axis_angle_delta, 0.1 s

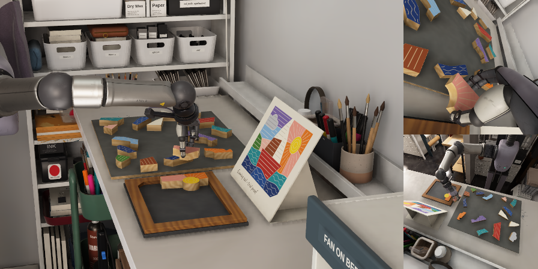R 546 -302 75, -1 0 -100, 48 88 0, 45, tips 13 9 105, 20 67 105, 5 67 105, -8 36 47. Base. Camera 120 -1895 675, 27 91 -32, 96 -28 0

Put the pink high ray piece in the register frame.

position: 0.2 -5.3 0.0; rotation: 0.00 -0.02 -1.00 24.8; gripper: 3.1; thumb: 0.1 1.2 -0.1; index: 0.0 -0.6 -0.1; middle: 0.0 -0.6 -0.1; ring: 0.0 0.0 0.1
base: 0.0 0.0 0.0
